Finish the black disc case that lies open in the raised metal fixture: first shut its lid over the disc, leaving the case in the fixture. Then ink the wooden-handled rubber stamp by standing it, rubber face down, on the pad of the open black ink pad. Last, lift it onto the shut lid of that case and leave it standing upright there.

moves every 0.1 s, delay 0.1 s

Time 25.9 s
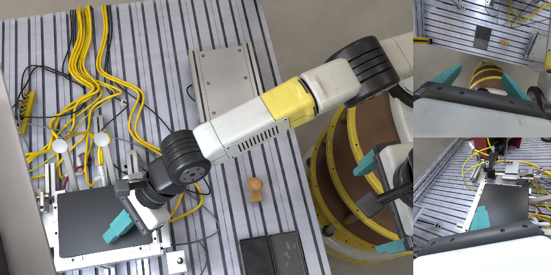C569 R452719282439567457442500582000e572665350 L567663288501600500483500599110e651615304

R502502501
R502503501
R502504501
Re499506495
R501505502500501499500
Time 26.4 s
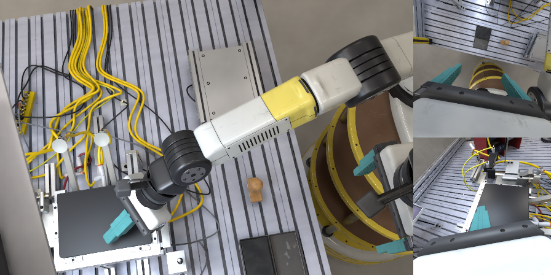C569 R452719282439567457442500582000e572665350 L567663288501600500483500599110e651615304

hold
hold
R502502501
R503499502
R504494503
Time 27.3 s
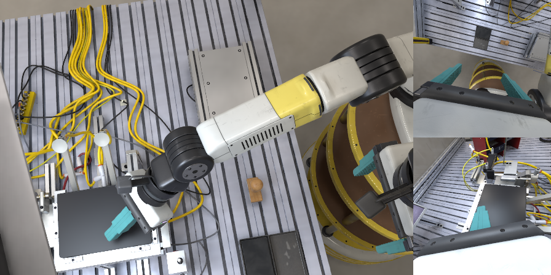C569 R454716283439567458443500582000e574662350 L567663288501600500483500599110e651615304

R506494505
hold
R502498502
hold
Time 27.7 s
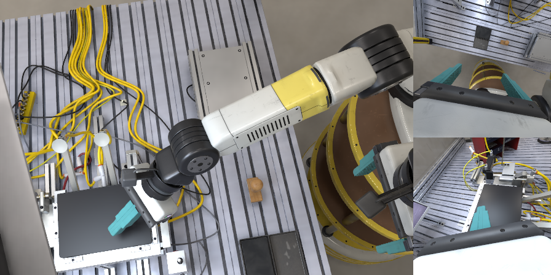C569 R456713285439567458443500582000e576658351 L567663288501600500483500599110e651615304

hold
R501497502
R502495503500500500514
R503492504500500500507
R504490505500501500509
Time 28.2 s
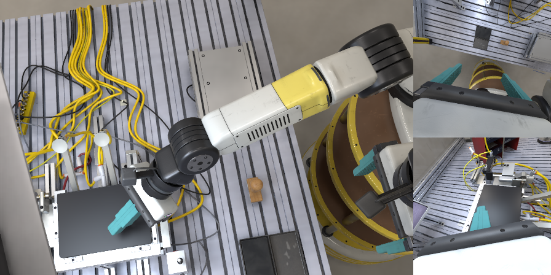C569 R456712286439567458443500582000e576658351 L567663288501600500483500599110e651615304

R506487508500501499500
R507484510501501499510
R509481513501502499500
R510480514500502498507
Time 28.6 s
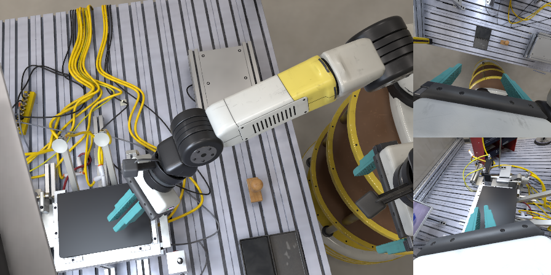C569 R457707289439568459444500583014e579654353 L567663288501600500483500599110e651615304

R511478518501503498500
R513478521501503498507
R515477522501502499500
R516478527501503498509
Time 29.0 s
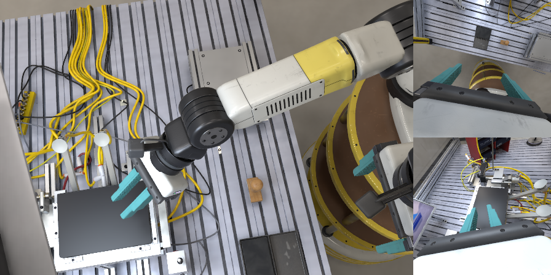C569 R462698295439570462447500585028e584646356 L567663288501600500483500599110e651615304

R518479530501503498500
R519478532501503498509
R520479536501503498500
R522481540501503498509
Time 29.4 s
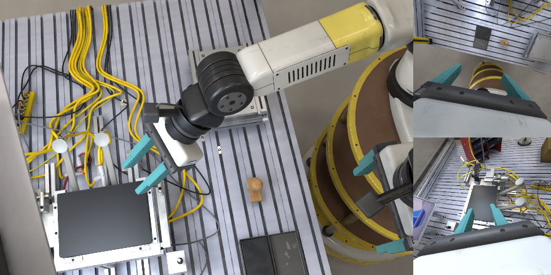C569 R469689308439572466451500587046e592636363 L567663288501600500483500599110e651615304

R524483541501503497500 L500502502500500501500
R524484542501504497509 L500505502500500502497
R524486544501504497500 L499509503499500502500
R525488546502503498509 L498513504499500503495
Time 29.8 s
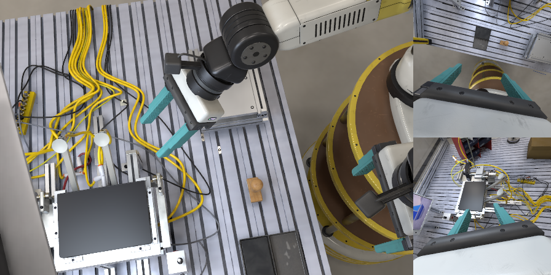C569 R479681326440574469455501590064e603626373 L567665288500600500483500599110e652615304

R525490546502503498500e523486522 L497517505499500505500
R525491546501503497508e522488522 L496521506499500506496
R525492545501503497500 L495524507499500507500
R523494546501503498508 L494526508499500507495
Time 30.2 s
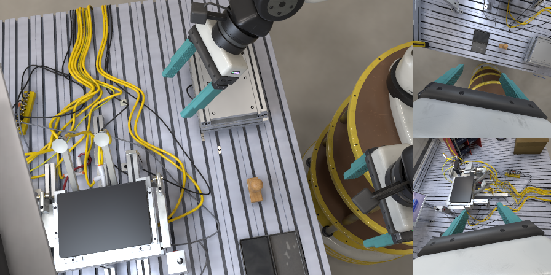C569 R489677346441576473460501591081e614619385 L565672290494600498483501599101e656615305

R522497544501503498500 L494528510499500508500
R522499541502503498507 L493530512499500509495
R520500538502503498500 L493532514499500510500
R519500535501503498506 L492534516498500510495
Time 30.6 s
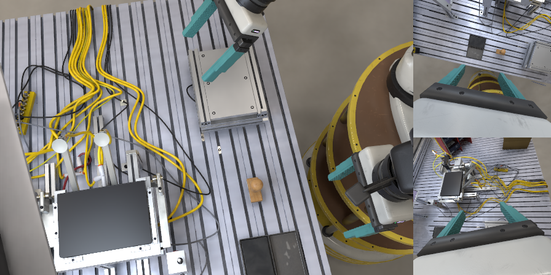C569 R498675365442578477464500593096e623616398 L561685294483598497483500599091e662615305

R517501532501503498500 L490535518498500510500
R516501530501502498504 L489535519499500510495
R514501526501502498500 L488534519499500510500
R513502522500502499503 L488533519498500510495
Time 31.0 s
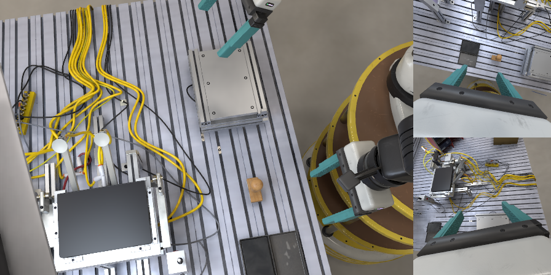C569 R505676380443580480467500595106e630615407 L556701302469595494483500599081e664615306

R511502517500501499500 L489532519498500511500
R510501514501501499500 L489530519499500511495
R507500510 L488528517499500510500
R504500506 L488527516499500509496
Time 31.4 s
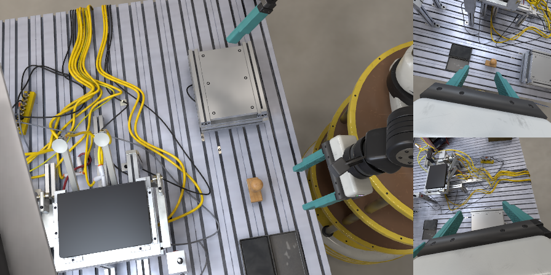C569 R510677388444581482469500595109e634615413 L551716310455589491482501598071e660615307

R503500503 L489524514499500508500
L490520512499500508497
L490517511499501507500
L491517509499500507500
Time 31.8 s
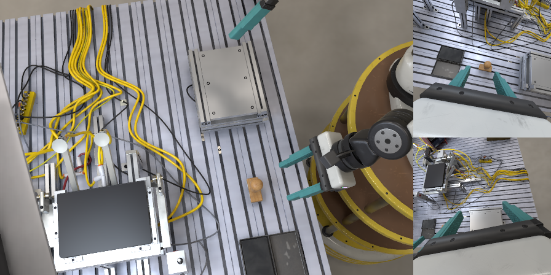C569 R510677390444581483470500595109e635616414 L545727316444582489482501598064e650615306

L492516507499500506500
L491513506500500506497
L492510504500500505500
L492508503500500504500
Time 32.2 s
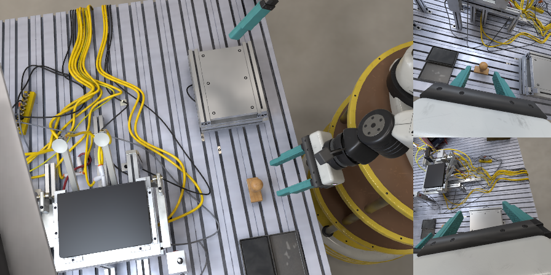C569 R510677390444581483470500595109e635616414 L541734319438577489483501598061e640616306

L494506502
L496505501
L497503500
L498502499
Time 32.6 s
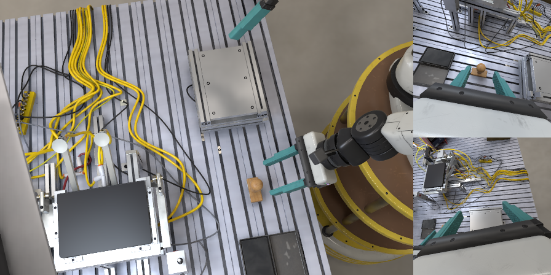C569 R510677390444581483470500595109e635616414 L538737320435575489483500598061e634618305

L500501499
hold
hold
hold
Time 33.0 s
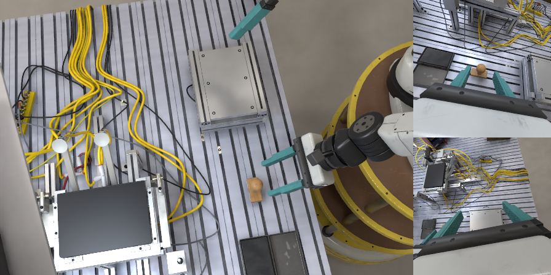C569 R510677390444581483470500595109e635616414 L537738320435575489483500598061e632618305

hold
R501499499
R501500498 L502498500
hold
R502499499
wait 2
L500501500
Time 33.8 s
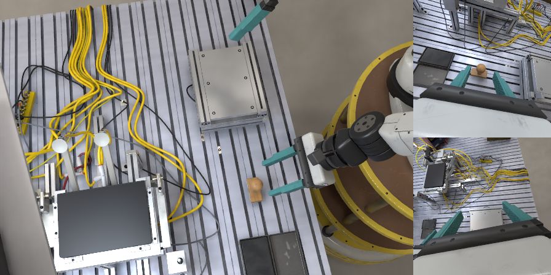C569 R510677389444581483470500595109e635616414 L537738320435575489483500598061e633618305

L499503499500500500497
L496505499
L494507498
L493509498
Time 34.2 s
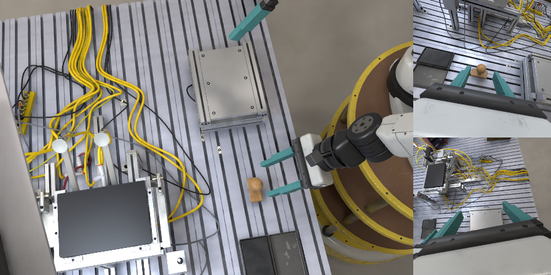C569 R510677389444581483470500595109e635616414 L536739320435575489483500598061e631619304

L493510498500500501494
L492511498
L491511498
L491510498
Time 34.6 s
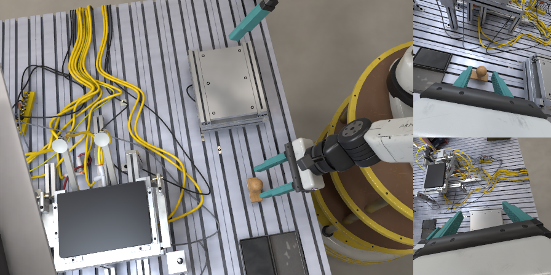C569 R510677389444581483470500595109e635616414 L532744319435575489483500598054e623622303

L491510499500500500496
L493510499
L494508498
L496505498
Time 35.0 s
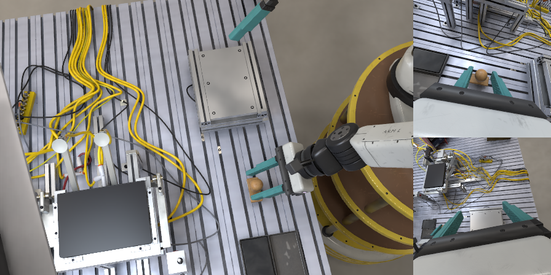C569 R510677389444581483470500595109e635616414 L528749318435575488483500598050e616625301

L498503499
L499501500
hold
hold
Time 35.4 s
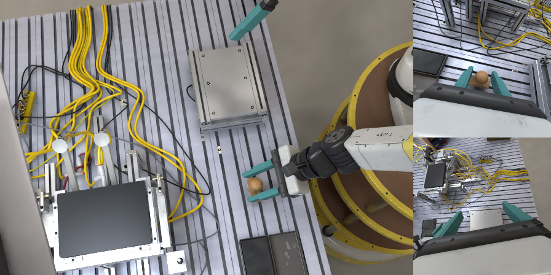C569 R510677389444581483470500595109e635616414 L526751318435575488483500598050e614626300

L501499500500500500493
hold
hold
L501500500500500500493
hold
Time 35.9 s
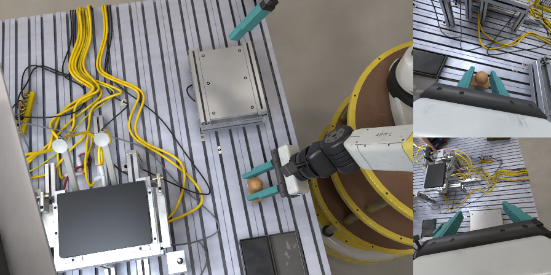C569 R510677389444581483470500595109e635616414 L526751318435575488483500598043e614626300

L501499500500500500493
hold
L501499500500500500493
hold
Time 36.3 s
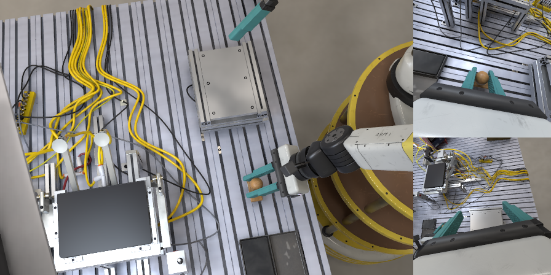C569 R510677389444581483470500595109e635616414 L526751318435575488483500598031e614626300

L501499500500500500493
L501499500500500500504
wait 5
L502498500
L502496500
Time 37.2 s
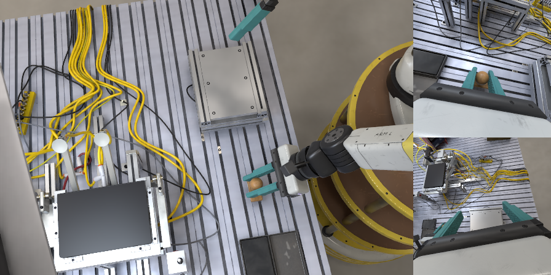C569 R510677389444581483470500595109e635616414 L526751318435575488483500598030e614626301

L501493499
L501490498
L501487496
L501486494
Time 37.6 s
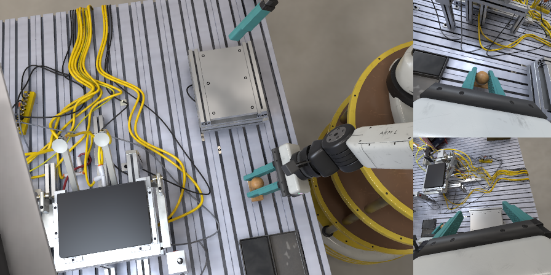C569 R510677389444581483470500595109e635616414 L527747317435575488483500598030e616625301

L501486489
L501486485
L501486480
L501487477
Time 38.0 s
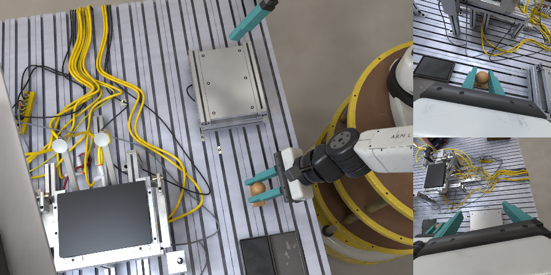C569 R510677389444581483470500595109e635616414 L527741312435575488483500598030e623622301

L501489473
L502492470
L502494467
L501497466
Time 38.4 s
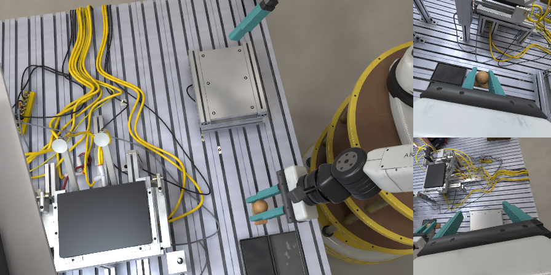C569 R510677389444581483470500595109e635616414 L527737300435575489483500599030e629620299

L501500467
L502502469
L503504473
L502506476
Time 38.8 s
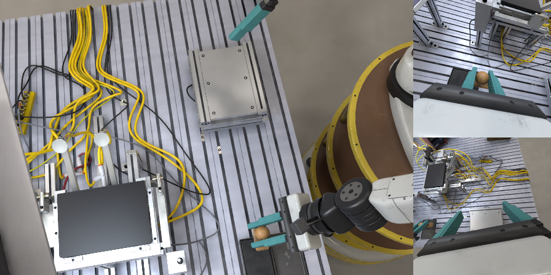C569 R510677389444581483470500595109e635616414 L527738286435575488483500598030e632621293

L501508480
L501508484500500501500
L501508488e497509480
L501509491e496509481
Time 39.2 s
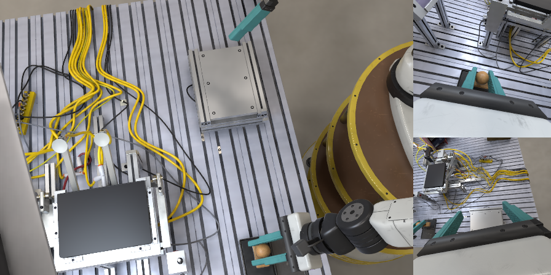C569 R510677389444581483470500595109e635616414 L528742277435575488483500598030e631624286

L500508494e495508485
L500507497e495507489
L501504499e497505492
L502502500e498503495
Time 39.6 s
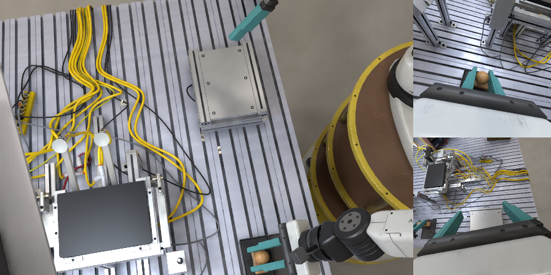C569 R510677389444581483470500595109e635616414 L527745275435575488483500598030e630627279

Le498502497
hold
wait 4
L501500500
L501501500e498503494
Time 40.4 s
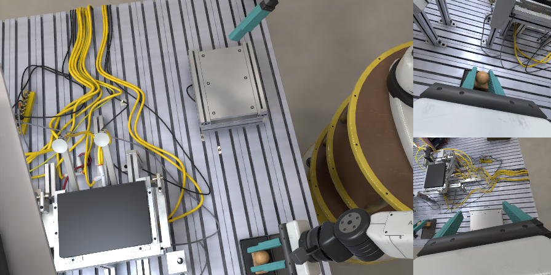C569 R510677389444581483470500595109e635616414 L528746275435575488483500598030e630628278

L501502501e498504493
L501502501e498504494
L501502501
L501502500
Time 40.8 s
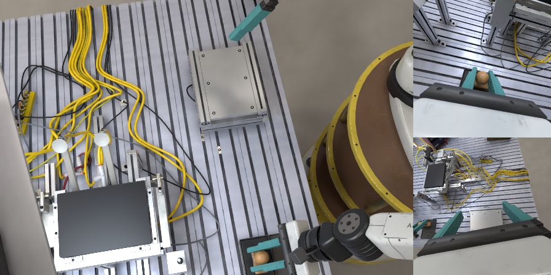C569 R510677389444581483470500595109e635616414 L527747275435575488483500598030e630629275

L501502500
hold
L502501500
hold
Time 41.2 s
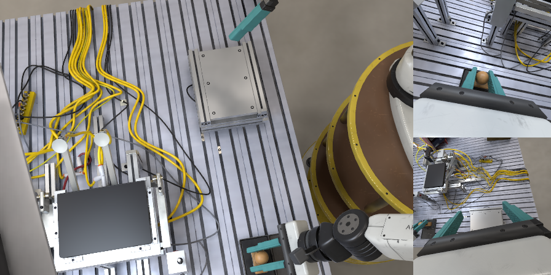C569 R510677389444581483470500595109e635616414 L527747275435575489483500598030e630630274

hold
hold
L501502500
hold
L502503500
